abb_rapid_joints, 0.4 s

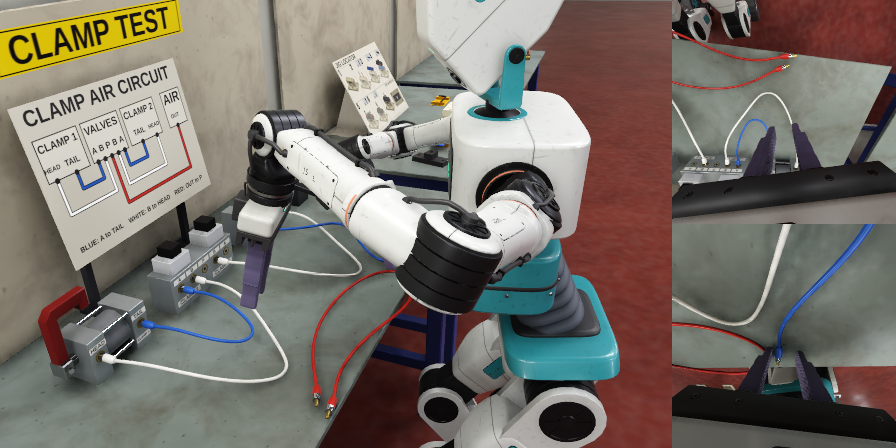R joints 60 41 -66 125 98 -97 -70, 248 -96 16, -39 21 -90, -47 -88 0, 44. L joints 132 67 -110 114 102 -91 45, 438 320 192, 24 0 -97, 0 100 0, 30. Torso joints 270. Base. Camera 177 1015 677, 16 -87 -46, -99 -16 -4
T_ROB_R: MoveAbsJ [59.7,40.8,-66.3,125.2,98.3,-96.7,-69.8], vmax, fine, tool0;
T_ROB_R: g_MoveTo 43.9;
T_ROB_L: MoveAbsJ [131.7,66.8,-110.3,113.8,101.7,-90.7,45.3], vmax, fine, tool0;
T_ROB_L: g_MoveTo 30.0;
Set_torso [269.8];
Set_base [0.0,0.0,0.0];

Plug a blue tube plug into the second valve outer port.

T_ROB_R: MoveAbsJ [60.0,39.7,-66.5,123.5,98.3,-96.9,-70.3], vmax, fine, tool0;
